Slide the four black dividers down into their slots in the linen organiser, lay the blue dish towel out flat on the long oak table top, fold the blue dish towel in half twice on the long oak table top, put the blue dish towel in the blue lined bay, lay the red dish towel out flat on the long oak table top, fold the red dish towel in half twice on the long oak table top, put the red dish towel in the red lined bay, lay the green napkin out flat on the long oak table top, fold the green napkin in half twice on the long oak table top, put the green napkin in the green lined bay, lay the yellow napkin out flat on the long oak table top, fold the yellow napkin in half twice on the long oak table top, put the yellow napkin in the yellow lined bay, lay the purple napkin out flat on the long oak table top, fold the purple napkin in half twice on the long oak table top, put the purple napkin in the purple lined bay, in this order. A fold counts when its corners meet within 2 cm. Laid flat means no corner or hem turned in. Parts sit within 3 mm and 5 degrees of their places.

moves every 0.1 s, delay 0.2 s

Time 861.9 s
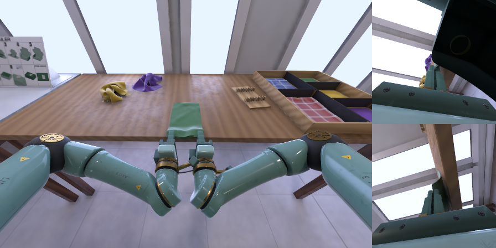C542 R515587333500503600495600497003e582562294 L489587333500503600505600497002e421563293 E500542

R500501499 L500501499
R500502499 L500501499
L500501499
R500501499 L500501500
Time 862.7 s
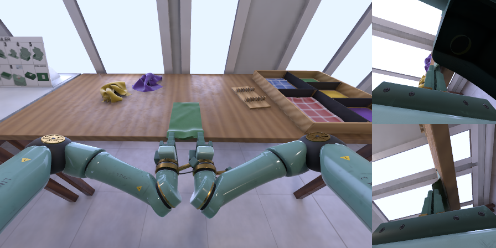C542 R515588333500503600495600497003e582562293 L489588333500503600505600497002e421564293 E500542

R500501499 L500501499
R500501499 L501502500
R500501499 L500501500
R500502500 L499501499
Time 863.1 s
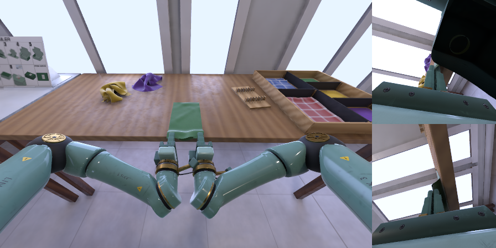C542 R515588333500503600495600497003e582563293 L489589333500503600505600497002e422563293 E500542

R501502500
R500502499 L500501499
R500502499 L501502499
hold
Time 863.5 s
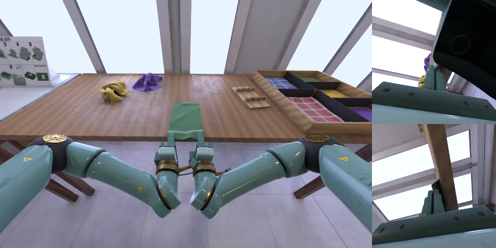C542 R516589333500503600495600497003e582563293 L489590333500503600505600497002e422564293 E500542

R500501500 L500501499
R500501500 L500501499
R500501499 L500501500
R500501499 L500501500
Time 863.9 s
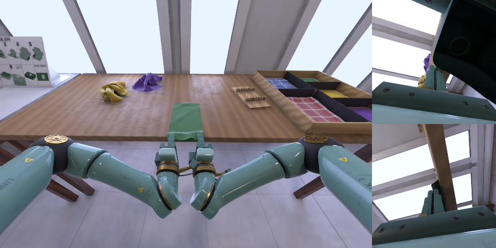C542 R515590333500503600495600497003e582564293 L489590333500503600505600497002e422564293 E500542

R500501500 L500501500
R500501500 L500501500
R500501499 L500501499
R500501499 L500501499
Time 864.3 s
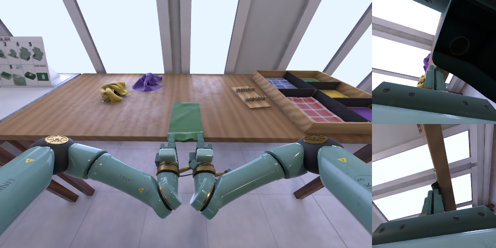C542 R515591333500503600495600497003e581564293 L489591333500503600505600497002e422564293 E500542

R500501500 L500501499
R500502500 L500501500
L500501500
R500501499 L500501500
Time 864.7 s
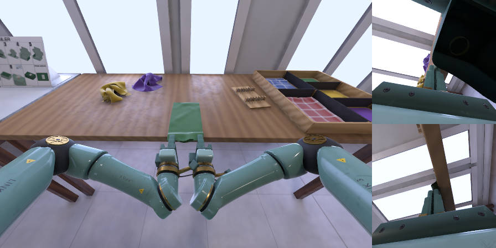C542 R515592333500503600495600497003e581564293 L489592333500503600505600497002e422565293 E500542

R500501499 L500502499
R500501499
R500501500 L500501499
R500501500 L500501500
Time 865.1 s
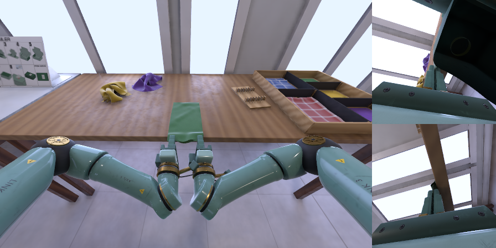C542 R515593333500503600495600497003e581565293 L489593333500503600505600497002e423565293 E500542

R500502499 L500501500
R500502499e498498501 L500501499
L500501499
R500501500 L500501500
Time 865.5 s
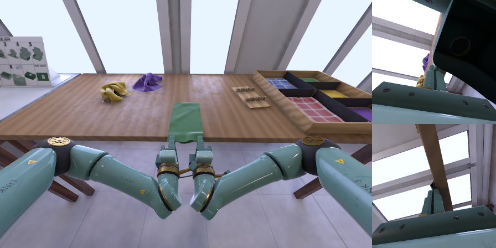C542 R515594333500503600495600497003e581565293 L489594333500503600505600497002e423566293 E500542

L500502500
R500501499
L500500499
R500500499 L500500499
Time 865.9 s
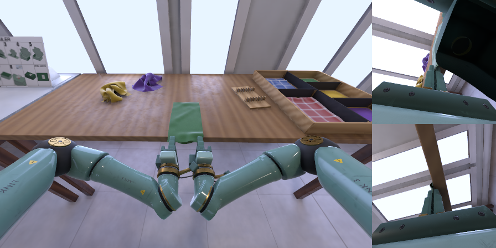C542 R516594333500503600495600497003e581565293 L489595333500503600505600497002e423566292 E500542

hold
hold
L500500499500500500490
hold
hold
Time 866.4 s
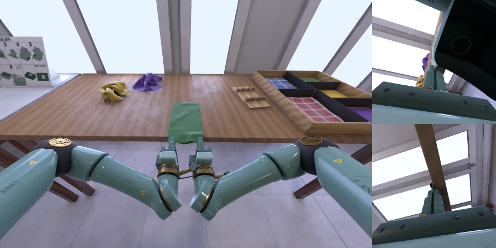C542 R516595333500503600495600497003e581565293 L489595333500503600505600497002e423566292 E500542

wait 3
R500496498498500500500 L500495498497500500500
R499490497495499500500 L500490497495500500500
R499482495492499500500 L500481495492501500500e493486503
R499475493488500500500 L500473493489501500500e491481503
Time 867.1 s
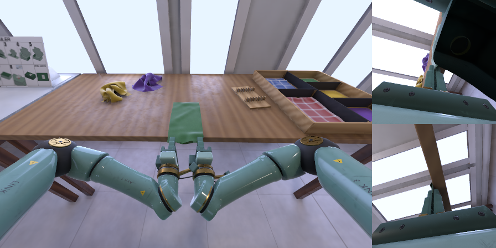C542 R516594333500504600495600496003e581565293 L489594333500505600505600495002e423566292 E500542

R500470493486500500500 L500469492486500500500e491481502
R501468493486499500500 L500467493486500500500e492483502
R501468494486499500500 L501468493486501500500e495484503
R500467494486500500500 L501468493486501500500e497483504
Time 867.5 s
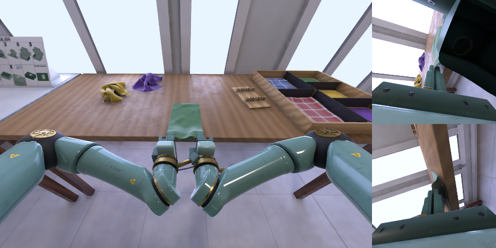C542 R515585330499520598495598480003e584558294 L489584330501521598505598479002e419559294 E500542

R500466493487500500500 L500468494486500500500e499479504
R500466493487500500500 L500468494486500500500e500473503
R499467492486499500500 L500467492486500500500e500468503
R498468492486499500500 L500467491486501500500e500464502
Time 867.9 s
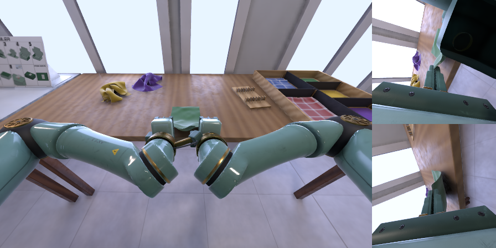C542 R516570327498540591496591459003e587549295 L489570328502541591505591459002e417551295 E500542

R499467492488500500500 L500467491488501500500e500462500
R500466492490500500500 L500465492491500500500e500462498
R500465491492500500500 L500465491492500500500e501464496
R501466491492500500500 L500466491492500500500e500467495
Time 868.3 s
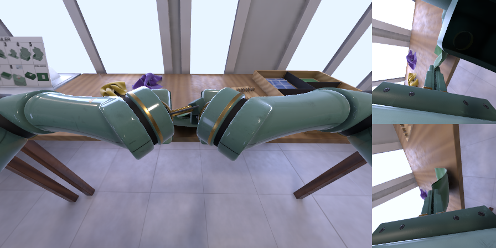C542 R515556324497558582496582442003e586534295 L489556324503558581504581442002e417536295 E500542

R500466491492500500500 L499466492492500500500
R500468492492499500500 L500468492492501500500
R500476493493499501500 L500476493492501500500
R501488495494500501500 L500488495494500500500
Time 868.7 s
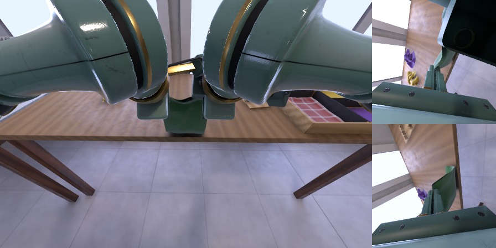C542 R515541321497567574496574432003e586519293 L489541321503568573504573432002e418521293 E500542

R500505499 L500504499497500500500
R500519503499500500500e500517506 L500518502499500500500
R500528504e500525508 L499527504
R501530505e501525506 L499529504
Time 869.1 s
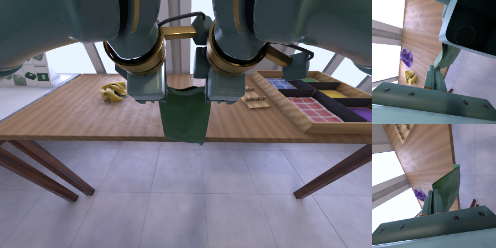C542 R515536319496573568496568427003e587514291 L489536319504574567503567426002e418515292 E500542

R501523503e501519504 L500523501
R500514500e500512503 L501515499
R500506500e499505501 L501508500
R500501500e499501500
